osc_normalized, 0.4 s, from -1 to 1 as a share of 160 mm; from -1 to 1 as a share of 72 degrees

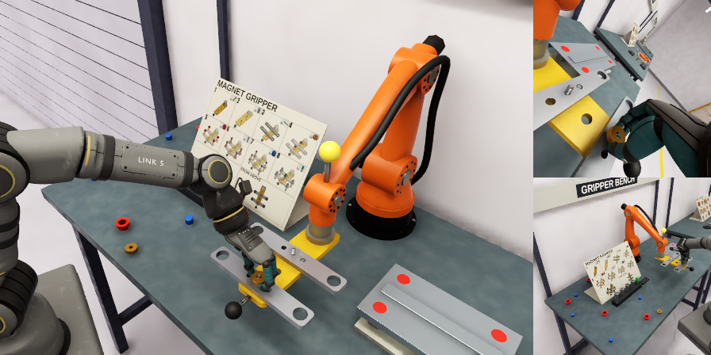R 466 -149 167, 0 0 -100, 26 -97 0, 20, tips 12 23 104, 17 57 105, 3 55 105. Base. Camera 204 -597 782, 42 68 -60, 86 -52 1

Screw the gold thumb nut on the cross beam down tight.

[0.006, -0.001, -0.001, -0.003, 0.002, -0.375, 0.87, 0.000, 0.000, 0.000, 0.000, 0.000, 0.000, 0.000, 0.000, 0.000, 0.000, 0.000, 0.000]
